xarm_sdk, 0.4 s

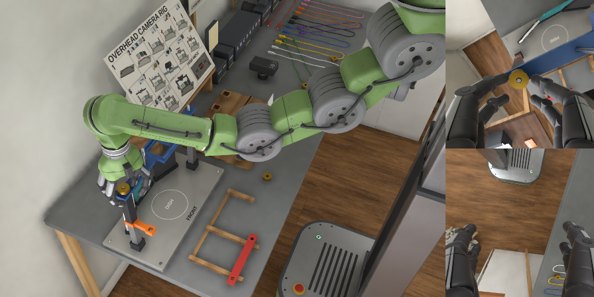R 84 -367 192, 0 0 -100, 98 17 0, 126, tips 18 -74 147, 18 74 147, -18 74 147, -18 -74 147. L 566 463 280, 0 0 -100, -47 -88 0, 34, tips 18 24 147, 18 -26 146, -18 -24 147, -18 25 147. Base. Camera 89 952 1133, 29 -62 -73, -90 -43 0
right.set_servo_cartesian([84.4, -367.5, 191.6, -179.7, 0.0, 100.0])
right.set_gripper_position(850)
right.move_thumb(18.4, -73.9, 146.7)
right.move_index(18.4, 73.7, 146.7)
right.move_middle(-18.4, 73.7, 146.7)
right.move_ring(-18.4, -73.7, 146.7)
left.set_servo_cartesian([565.7, 462.6, 279.9, 179.9, 0.0, -27.9])
left.set_gripper_position(227)
left.move_thumb(18.3, 24.1, 146.6)
left.move_index(18.4, -25.5, 146.5)
left.move_middle(-18.4, -24.5, 146.8)
left.move_ring(-18.4, 24.8, 146.7)
base.move(0.0, 0.0, 0.0)

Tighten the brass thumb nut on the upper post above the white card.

right.set_servo_cartesian([84.2, -367.6, 191.5, -179.8, 0.0, 100.0])
right.move_middle(-18.4, 73.6, 146.7)
right.move_ring(-18.4, -73.6, 146.7)
left.set_servo_cartesian([565.7, 462.6, 279.9, 179.9, 0.0, -27.3])
left.set_gripper_position(63)
left.move_thumb(18.2, 14.7, 144.3)
left.move_index(18.4, -12.7, 143.5)
left.move_middle(-18.4, -11.7, 143.4)
left.move_ring(-18.4, 12.3, 143.3)
base.move(0.0, -0.1, 0.0)
